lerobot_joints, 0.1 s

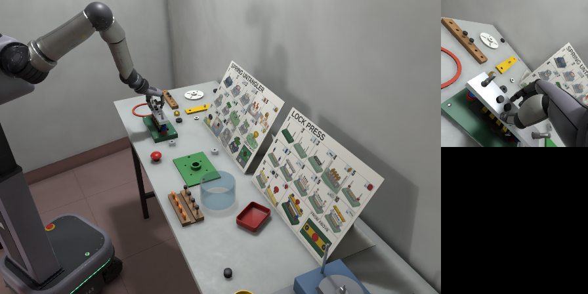R joints 133 34 -1 116 32 32 -38, 480 -298 104, 3 3 -100, 87 -50 1, 15, tips 13 20 105, 13 59 105, 5 36 62, -8 34 55. Torso joints 811. Base. Camera -525 -1378 887, 66 49 -57, 59 -81 -2
{"j1.pos": 132.8, "j2.pos": 34.1, "j3.pos": -1.2, "j4.pos": 115.6, "j5.pos": 32.1, "j6.pos": 32.3, "j7.pos": -37.6, "grip.pos": 18, "thumb_x.pos": 13.1, "thumb_y.pos": 20.0, "thumb_z.pos": 104.7, "index_x.pos": 12.6, "index_y.pos": 59.0, "index_z.pos": 105.4, "middle_x.pos": 5.3, "middle_y.pos": 36.0, "middle_z.pos": 62.0, "ring_x.pos": -8.3, "ring_y.pos": 33.8, "ring_z.pos": 55.2, "t1.pos": 811.0, "forward.pos": 0.0, "left.pos": 0.0, "turn_left.pos": 0.0}

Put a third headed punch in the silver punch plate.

{"j1.pos": 133.2, "j2.pos": 32.7, "j3.pos": -1.5, "j4.pos": 115.6, "j5.pos": 34.0, "j6.pos": 31.8, "j7.pos": -37.9, "grip.pos": 19, "thumb_x.pos": 13.5, "thumb_y.pos": 20.4, "thumb_z.pos": 104.7, "index_x.pos": 12.7, "index_y.pos": 58.3, "index_z.pos": 105.3, "middle_x.pos": 4.7, "middle_y.pos": 36.4, "middle_z.pos": 62.4, "ring_x.pos": -8.3, "ring_y.pos": 33.7, "ring_z.pos": 54.6, "t1.pos": 811.1, "forward.pos": 0.0, "left.pos": 0.0, "turn_left.pos": 0.0}
